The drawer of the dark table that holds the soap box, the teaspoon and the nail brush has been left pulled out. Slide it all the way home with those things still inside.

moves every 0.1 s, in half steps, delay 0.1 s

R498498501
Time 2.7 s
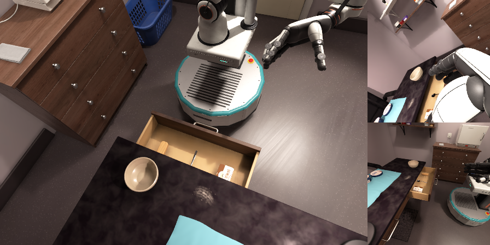C562 R569656381469520407406508534136t521485675i530648677m506649678r482650673l460647646e541602479

R492508499503500498500
R480524498509500495500
R468542498518500493500
R458558495525498490500
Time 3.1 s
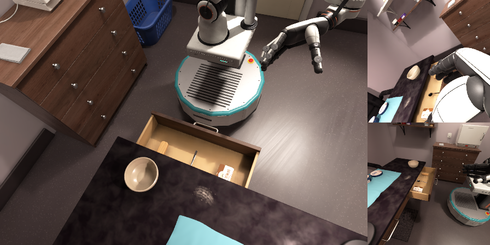C562 R565661381469527409406509534136t521485675i530648677m506649678r482650673l460647646e539601479

R448570493531498488500
R444576494534498485500
R441580493536500484500
R441578491536500487500
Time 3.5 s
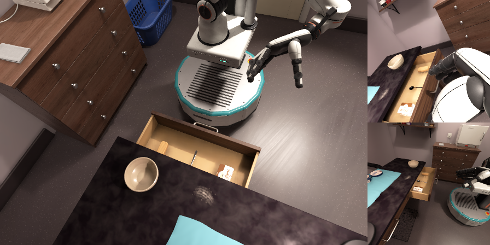C562 R554679379474550417407510535136t521485675i530648677m506649678r482650673l460647646e533599479

R440580489536498487500
R441580491534498485500
R438580490534498485500
R439580488533498487500
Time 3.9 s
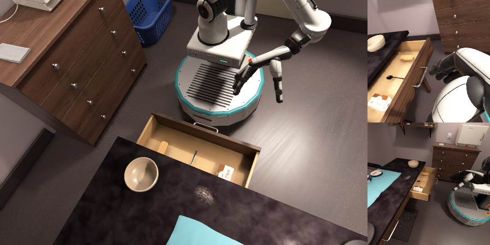C562 R542698377481571432407510537136t521485675i530648677m506649678r482650673l460647646e529598476

R439582488531498488500
R439580488530498489500
R436582484530500489500
R437582482530500489500
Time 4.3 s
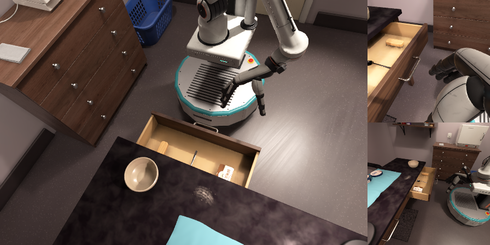C562 R527720374489587452408510538136t521485675i530649677m506649678r482650673l460647646e527601468

R441576481525498490500
R443572479519498492500
R448562477515500496500
R456548471509500498500
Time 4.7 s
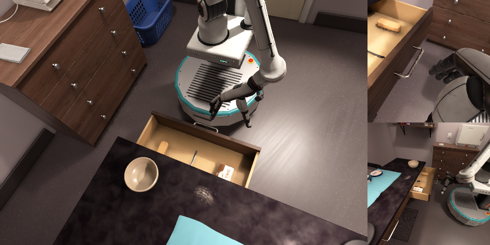C562 R517734370494593464408509539136t521485675i530649677m506649678r482650673l460647646e525606456

R468528467
R477510468
R481498467
R484496464
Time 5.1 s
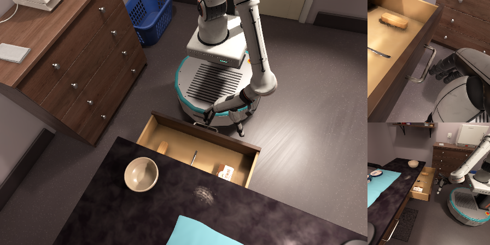C562 R512738363494594465408509539136t521485675i530649677m506649678r482650673l460647646e524609450

R479498455497500500500
R472498440496498501500
R467498427496498501500i502500500
R462498418496498501500
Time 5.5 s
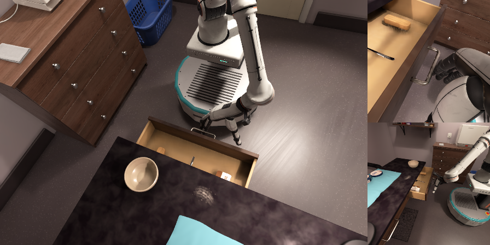C562 R506738351494593464409509540136t521485675i528649677m506649678r482650673l460647646e522614443

R460498414494498502500
R458498413493498501500i503500500
R463498422i503501500
R467496429494496499500
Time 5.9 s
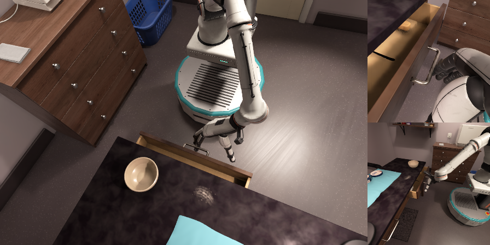C562 R497739330493592461409510540136t521484675i530649677m506649678r482650673l460647646e520623433

R471496441
R476496450496498501500
R481498464496498501500
R486498473496498501500
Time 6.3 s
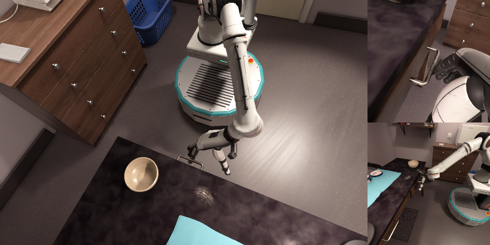C562 R493738321493591460409511539136t521484675i530649677m506649678r482650673l460647646e517629428

R492498483i501499500
R497498493
hold
Ri501501500
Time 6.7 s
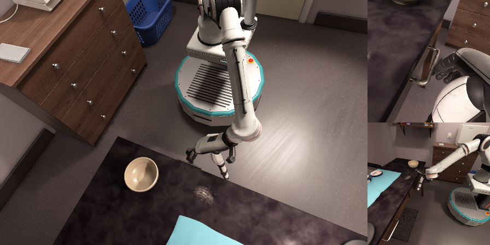C562 R492739318493591459409511539136t521484675i530647677m506649678r482650673l460647646e517631427

Ri501500500
R497496500i501501500
R496496495
R494498492i501501499
R494498489
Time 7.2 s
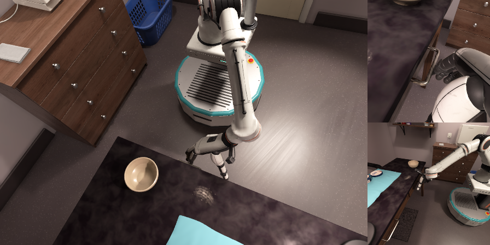C562 R492738317493591458409511539136t521484675i530649677m506649678r482650673l460647646e517632426

R494498489
R495496491
R495496491i502506498
R494496489
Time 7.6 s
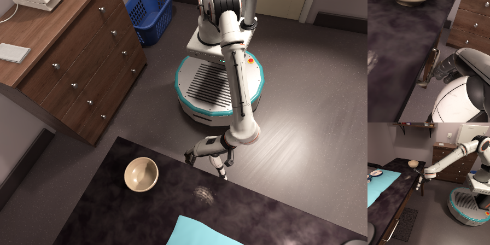C562 R491738315493591458409511540136t521484675i528644678m506649678r482650673l460647646e517633425

R500498503500500500500i503507497
R499498506500496500500i505507498
Ri504508497
R498496501
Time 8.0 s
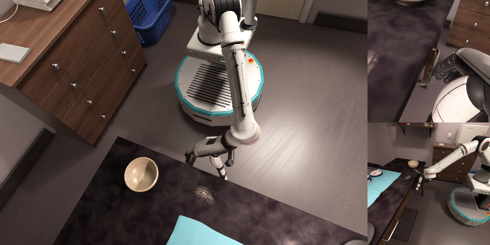C562 R491739316493591458409511539136t521484675i530649677m506649678r482650673l460647646e517633425

hold
hold
R505492516
R515488534
R525478557i501505498
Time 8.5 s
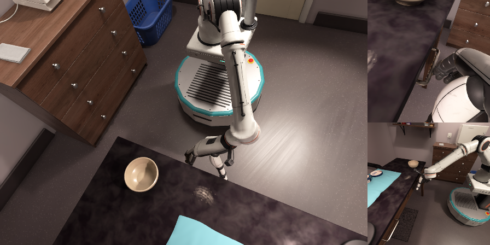C562 R492738319493590458408511539136t521484675i532648677m506649678r482650673l460647646e517630428

R531466570i498502499
R533442573i498501500
R529426569
R525420560
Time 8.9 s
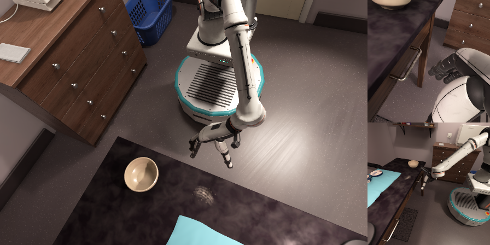C562 R498729332493590457408511538136t521484675i530648677m506649678r482650673l460647646e519616440

R520424548
R515440532
R509458521
R503478510
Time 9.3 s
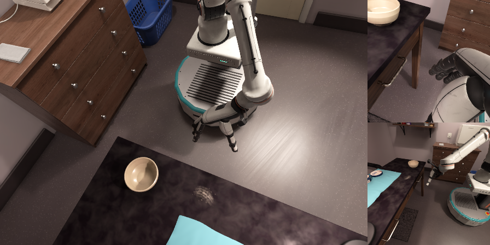C562 R502715341494590458408511538136t521484675i530649677m506649678r482650673l460647646e519609449

hold
hold
hold
hold
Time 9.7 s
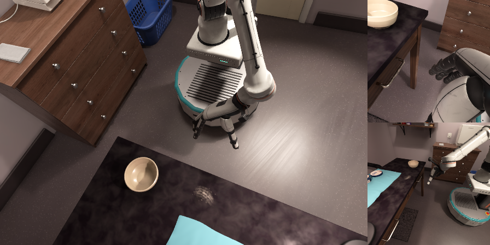C562 R502713341494591458408511538136t521484675i530649677m506649678r482650673l460647646e519609450

hold
R498496504
hold
hold
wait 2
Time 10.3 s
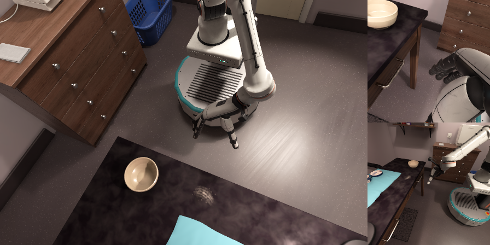C562 R502713341494591458408511538136t521484675i530649677m506649678r482650673l460647646e519608450

hold
hold
hold
hold
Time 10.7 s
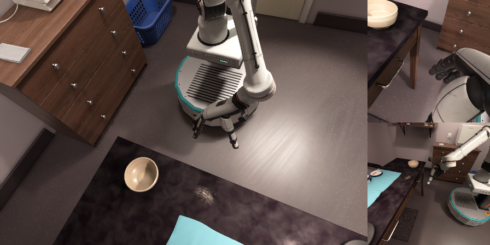C562 R502713341494591458408511538136t521484675i530649677m506649678r482650673l460647646e519608450

hold
hold
hold
hold
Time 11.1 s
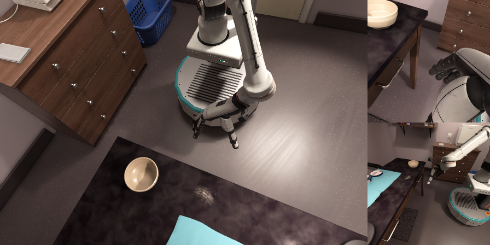C562 R502713342494591458408511538136t521484675i530649677m506649678r482650673l460647646e519608450

done
